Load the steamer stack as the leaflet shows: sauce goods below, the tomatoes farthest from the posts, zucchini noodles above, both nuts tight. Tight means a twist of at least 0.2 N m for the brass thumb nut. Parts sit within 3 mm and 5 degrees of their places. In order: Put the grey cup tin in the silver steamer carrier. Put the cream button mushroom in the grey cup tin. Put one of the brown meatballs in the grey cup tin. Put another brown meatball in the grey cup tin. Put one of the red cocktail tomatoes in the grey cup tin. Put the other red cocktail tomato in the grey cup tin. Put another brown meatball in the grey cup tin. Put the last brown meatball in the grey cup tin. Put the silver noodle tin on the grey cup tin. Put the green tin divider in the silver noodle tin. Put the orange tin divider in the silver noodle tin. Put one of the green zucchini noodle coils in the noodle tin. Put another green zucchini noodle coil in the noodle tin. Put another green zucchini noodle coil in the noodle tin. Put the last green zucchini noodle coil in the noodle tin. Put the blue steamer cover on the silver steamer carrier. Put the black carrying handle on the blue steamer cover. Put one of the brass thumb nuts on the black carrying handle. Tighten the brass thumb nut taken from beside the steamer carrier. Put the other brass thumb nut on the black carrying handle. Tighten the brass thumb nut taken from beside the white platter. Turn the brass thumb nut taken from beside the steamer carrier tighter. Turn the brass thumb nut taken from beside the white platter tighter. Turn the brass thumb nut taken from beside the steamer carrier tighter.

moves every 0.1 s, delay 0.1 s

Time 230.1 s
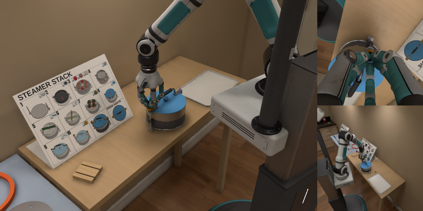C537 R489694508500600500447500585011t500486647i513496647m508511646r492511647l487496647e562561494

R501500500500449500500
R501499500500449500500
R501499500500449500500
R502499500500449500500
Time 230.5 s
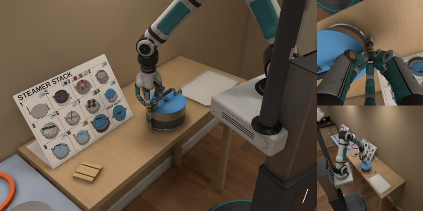C537 R489694508500600500403500524011t500486647i513496647m508511646r492511647l487496647e562561494

R502499500500449500500
R501499500500449500500
R501499500500449500500
R502499499500449500500
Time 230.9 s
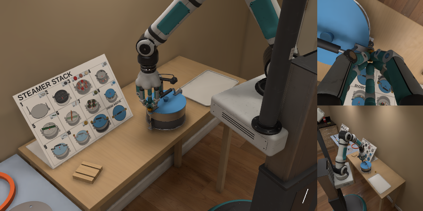C537 R489694508500600500414500449011t500486647i513496647m508511646r492511647l487496647e562561494

R502499499500449501500
R501499500500449501500
R501499500500449500500
R501499500500449500500
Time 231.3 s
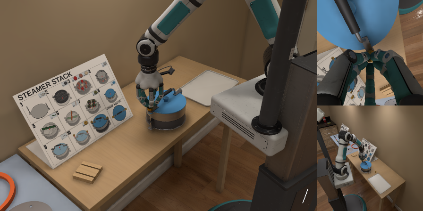C537 R489694508500600500475500403011t500486647i513496647m508511646r492511647l487496647e562561494

R501499500500450500500
R502499500500450500500
R502499500500449500500
R502499500500449501500
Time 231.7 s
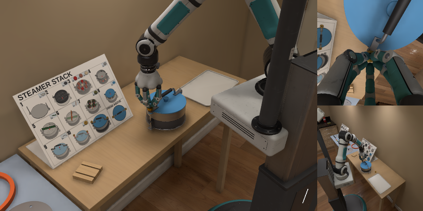C537 R489694508500600500549500413011t500486647i513496647m508511646r492511647l487496647e562561494

R501500500500451501500
R501502500500468500500
R501505500
R502507500
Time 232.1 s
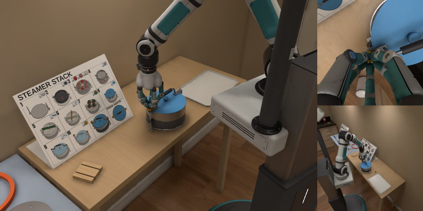C537 R489695508500600500589500454011t500486647i513496647m508511646r492511647l487496647e561562495

R502506500500502500500
R501506500500519500500
R501506500500540500500r499501500
R502506500500550500500
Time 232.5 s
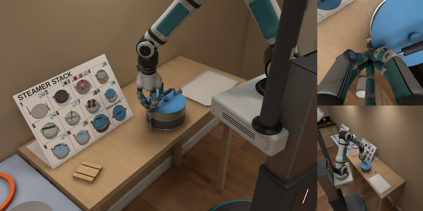C537 R489696508500600500578500437011t500486647i513495646m508511646r493511646l488496646e561562495

R502506500500552500500
R501506500500552500500l499499501
R501506500500552499500m499500501r498500501
R501506500500552499500
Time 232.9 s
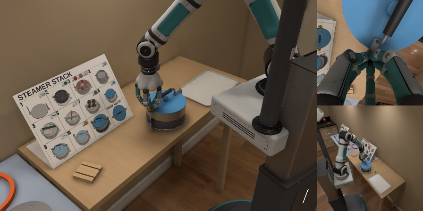C537 R489696508500600500512500401011t500486647i513495646m509511646r493511646l488497646e561562495

R501506500500552500500
R501506501500552500500
R501506501500552500500i501502501r498501501l498499501
R501506501500552500500m499502501
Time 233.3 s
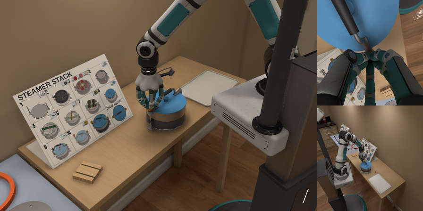C537 R489696508500600500439500420010t500486647i513495646m508510646r493510646l488496646e561562495

R501506501500552500500
R501506501500552500500i501503501r498501501
R501506501500552500500
R501506502500552500500
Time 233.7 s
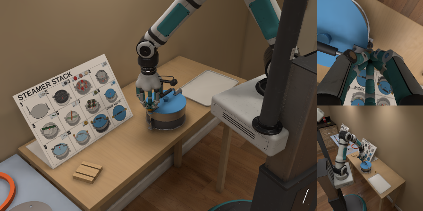C537 R489696508500600500401500486010t500486647i512495646m508510646r492510646l487496646e561562495

R501506502500553500500
R501506502500553500500i502503501m500503501r498502502l498499502
R502506502500552500500
R502506502500552499500
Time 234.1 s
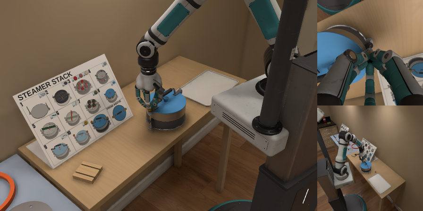C537 R489696508500600499420500560010t500486647i512495647m508510646r492510646l487496646e561562495

R502506501500552499500
R502506501501552500500i502504500
R502506501501552500500
R502506501500552500500r497503501
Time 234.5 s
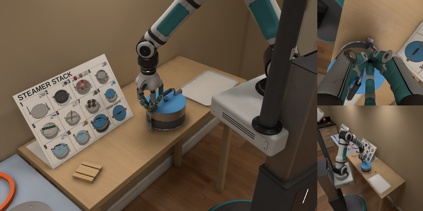C537 R489696508500600500484500599011t500486647i512496647m508511647r492510647l488496647e561562494

R502506501499552500500i502502501
R502506501500552500500i501500500
R502505501500552500500i501499501
R502505501500552500500
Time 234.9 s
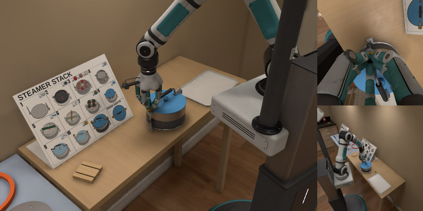C537 R489696508500600500558500582012t500486647i513498646m508511646r491511646l488496647e561562495

R502505501500552500500l497498502
R502505501500552500500i501499501r499501502
R502505500500541500500i501498501
R502505500500520500500
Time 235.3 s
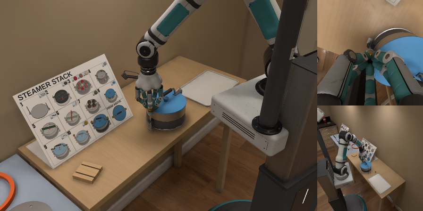C537 R489696508500600500598500520012t500486647i513497647m507511647r491511647l487496647e561562495

Rm501502501l497498501
Ri501498500
Rl497498501
R501502500
R501496501r498502501
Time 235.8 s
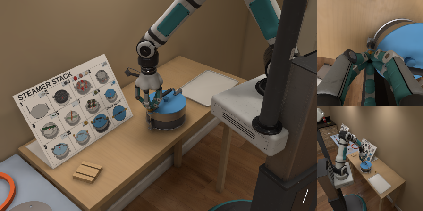C537 R489696508500600500599500511011t500486647i513495646m508511647r492511647l487495647e561562495

R501494501500489500500
R502495500500469500500i500501500m500499500r500500499l501500500
R502497500500454500500r501499499l502501499
R502499500500450501500
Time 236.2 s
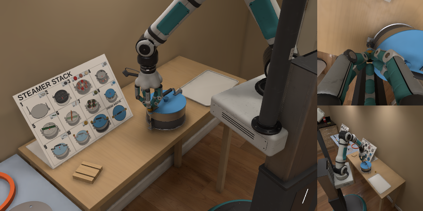C537 R489695508500600500591500541013t500486647i514495647m508512647r491512647l485495647e562562494

R501499500500449501500i499500500m500499499
R501499500500449500500
R501499499500449500500
R502500499500449500500
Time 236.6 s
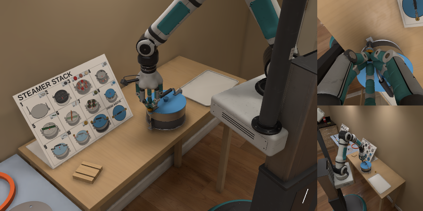C537 R489695508500600500537500593012t500486647i513496647m508511646r492511647l487495647e562561494

R502499500500449500500
R501499500500449500500
R501499500500449500500
R501500500500449500500
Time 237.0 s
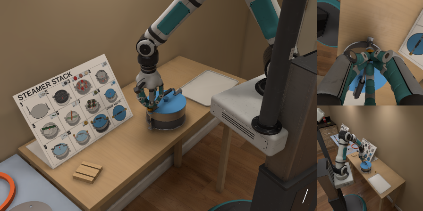C537 R489695508500600500461500592012t500486647i513496647m508511646r492511647l487495647e562561494

R502499500500450500500
R502499500500450500500
R501499500500449500500
R501500500500449500500
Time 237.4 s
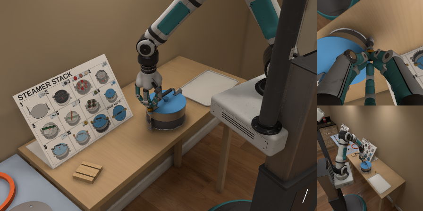C537 R489695508500600500408500539012t500486647i513496647m508511646r492511647l487495647e562561494

R501499500500449500500
R502499500500449500500
R501499500500449500500
R501499500500449500500
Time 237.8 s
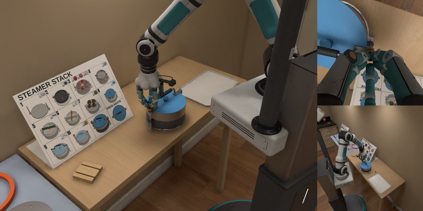C537 R489695508500600500407500463012t500486647i513496647m508511646r492511647l487495647e562561494

R501499500500449500500
R502499500500449500500
R502499499500449500500
R502499499500449500500
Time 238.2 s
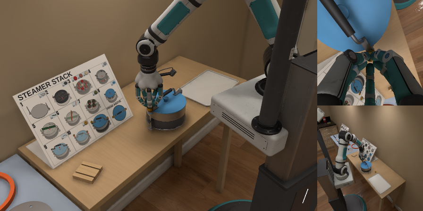C537 R489695508500600500460500408012t500486647i513496647m508511646r492511647l487495647e562561494

R501499500500449500500
R501499500500449500500
R501500500500450500500
R502500500500450500500
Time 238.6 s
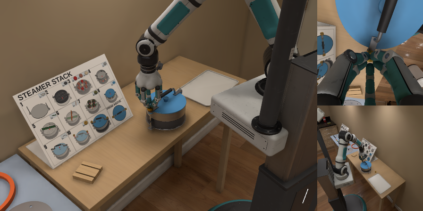C537 R489695508500600500535500407012t500486647i513496647m508511646r492511647l487495647e562562494

R502499500500449501500
R501499500500454501500
R501503500500473500500
R501506500500491500500
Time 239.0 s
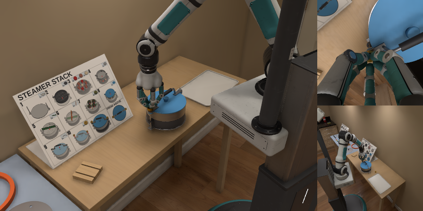C537 R489695508500600500587500451012t500486647i513496647m508511646r492511647l487495647e562562494

R501507500
R502506500500505500500
R502506500500524500500
R502506500500542500500
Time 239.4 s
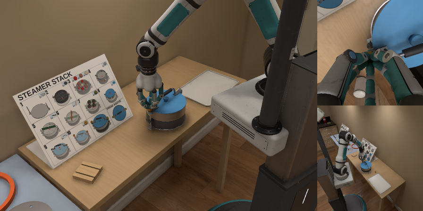C537 R489696508500600500585500447011t500486647i513495647m509510646r493511646l487495646e561562495

R502506500500550500500m499501501l500501501
R502506500500552500500i499501499r499500501
R502505500500553499500m498501501
R502506500500552499500i499502499l499501501
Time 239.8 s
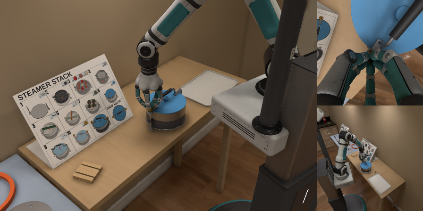C537 R489696508499600500527500404011t500487647i514495647m509510646r493511646l488496646e561562495

R502506500500552499500i498502499r498500501
R502506501500552500500
R501506501500552500500m497502501
R501506500500552499500r497500501l498501501
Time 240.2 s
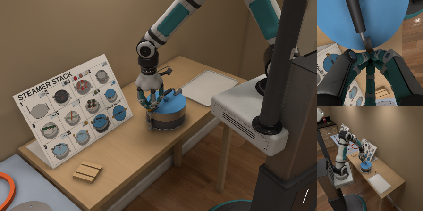C537 R489696508499600500452499412011t500487647i514495647m509510646r493511646l488495646e561562495

R501506501500552499500
R501506501500552500500i497502498m497503501
R501506501500552500500
R501506501500552499500m497504501l498502501
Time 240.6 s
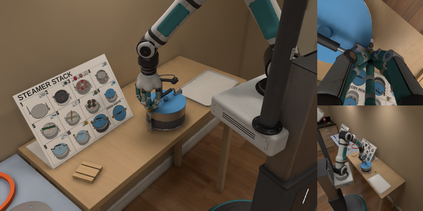C537 R489696508499600500404499471010t500486647i514495647m509509646r492510646l488495646e561562495

R501506501500552499500
R501506501500552500500i497502498
R502506502500552500500m497505501
R502506502499552500500r497501502
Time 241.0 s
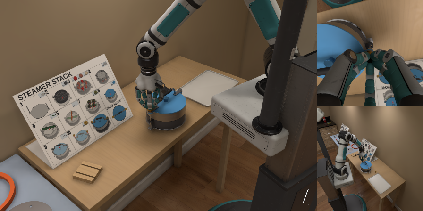C537 R489696508500600501411500546010t500486647i514495647m508510646r492510646l487495646e561562494

R502505501499552500500i496502499l498503502
R502505501500553500500r497502502
R502506501500553500500i496503498m500503501
R502506501499552500500m501500500
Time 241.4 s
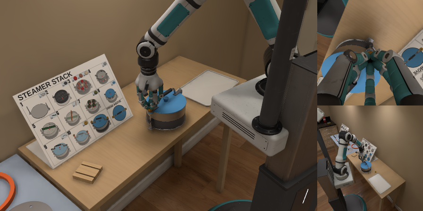C537 R489696508500600500469500595011t500487647i513496647m506512647r492511647l487496647e561562494

R502506502499552500500m502499500
R502506502500552500500
R502506501500552500500i500499500l497501501
R502506501500552500500i502499501
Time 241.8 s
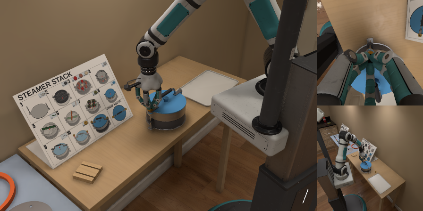C537 R489696508500600500544500590011t500487647i511497646m508511647r493511647l488497647e561562495

R502506501500552500500r496501501l497500501
R502505500500552500500l497500501
R501505500501551500500i501499500
R501505500501537500500
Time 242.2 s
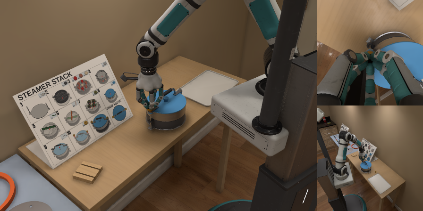C537 R489696508500600499594500533011t500487647i512496646m507511646r492511646l487497646e561562495

R502505500500516500500
Rl497499502
R501505500500501500500m501500501r496501502
Rl498498502
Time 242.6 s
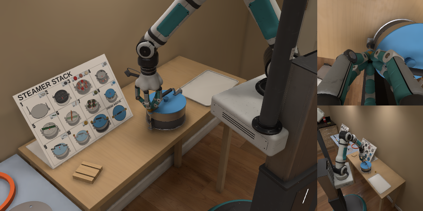C537 R489696508500600500599500511011t500487647i513496646m507511646r492511646l487497646e560562495

hold
R502501500
R502495500m502500501
R501494500500485501500l497498501
R501495500500464501500m500500499r501500500l500499500
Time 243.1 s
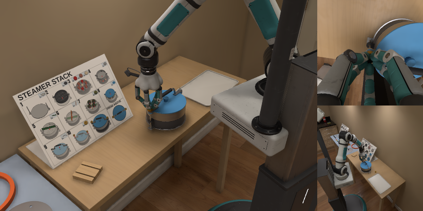C537 R489695508500600500599500513013t500487647i513496646m509511647r489512648l486496648e562562494

R502498500500453500500r503499499l502500499
R502499500500450500500
R501499500500449500500r502499499
R501499500500449500500
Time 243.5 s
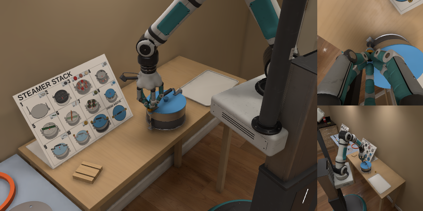C537 R489695508500600500567500575012t500486647i513496646m508511646r491511647l487495647e562561494

R501500500500449500500
R502500500500449500500
R502499500500449500500
R501499500500449500500
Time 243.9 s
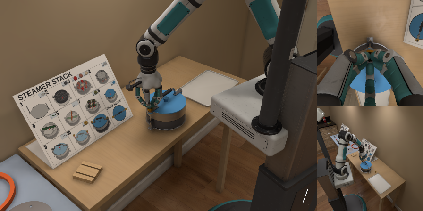C537 R489695508500600500495500600011t500486647i513496646m508511646r492511647l487495647e562561494

R501499500500449500500
R501499500499449500500
R502499500499449500500
R502499500500449500500
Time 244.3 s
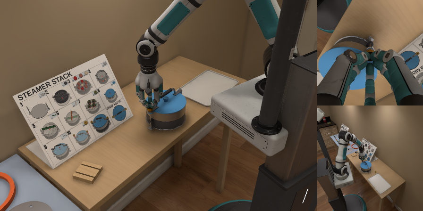C537 R489695508500600500426500568011t500486647i513496646m508511646r492511647l487495647e562561495

R501499500500449500500
R501499499500449500500
R501500500500449501500
R502500500500449501500
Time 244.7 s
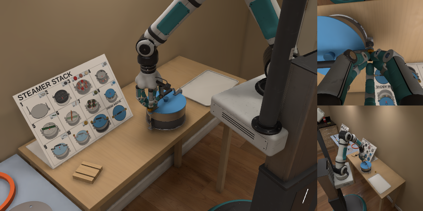C537 R489695508500600500400500496011t500486647i513496646m508511646r492511647l487495647e562561494

R502499500500450500500
R501499500500450500500
R501499500500449500500
R501499500500449500500
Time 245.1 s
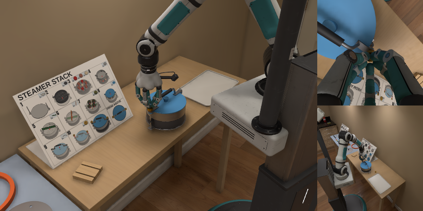C537 R489695508500600500431500428011t500486647i513496646m508511646r492511647l487495647e562562495

R501499499500449500500
R502499499500449500500
R502499500500449501500
R501499500500449501500
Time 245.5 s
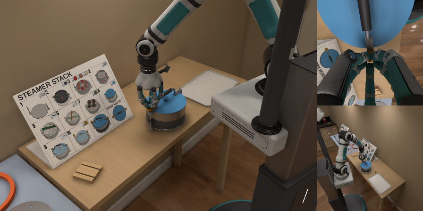C537 R489695508500600500501500400011t500486647i513496646m508511646r492511647l487495647e562561495

R501499500500449500500
R501499500500449500500
R502499500500449500500
R502500500500457501500
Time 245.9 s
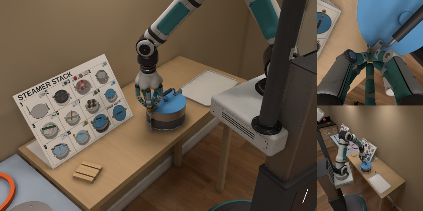C537 R489695508500600500571500430011t500486647i513496646m508511646r492511647l487495647e562562495

R502504500500477501500
R501506500
R501507500
R501506500500508500500
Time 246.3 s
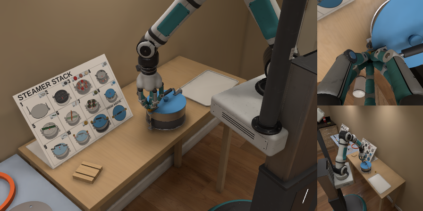C537 R489696508500600500589500454011t500486647i513496646m508511646r493511647l488496647e561562495

R502506500500528499500l499500500
R502506501500545499500m499500501
R502506501500551500500i500501501
R502506500501552500500r498500501
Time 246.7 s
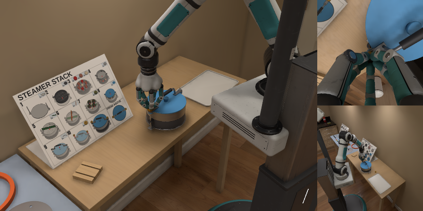C537 R489697508500600499559500419011t500486647i513495646m508510646r493511646l488496646e561562495

R501506500501552500500l499500501
R501506501500552500500m500501501
R501506501500552500500
R501506501500552500500m500502501r498500501
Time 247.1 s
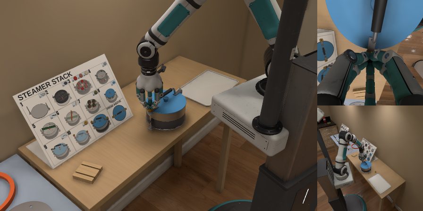C537 R490697508500600500485500401010t500486647i512495646m508510646r493511646l488496646e561562495

R501506501500552500500
R501506501500553500500i501502501l498500501
R501506501500553500500
R501506501500552500500i502502501r497500501
